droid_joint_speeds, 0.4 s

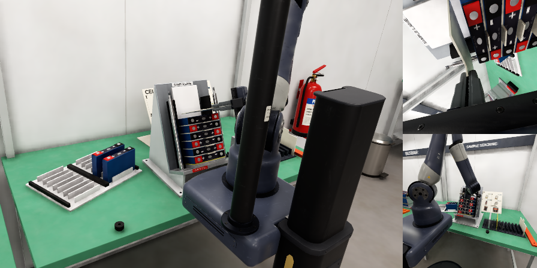R joints 58 29 125 78 72 -48, 375 -115 321, 77 52 -36, -43 2 -90, 2. Torso joints 589. Base. Camera -484 636 704, 71 -58 -40, -60 -80 8

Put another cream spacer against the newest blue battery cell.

[-0.16, 0.22, -0.10, 0.19, -0.09, -0.12, 1.00, 0.000, 0.000, 0.000, 0.000]
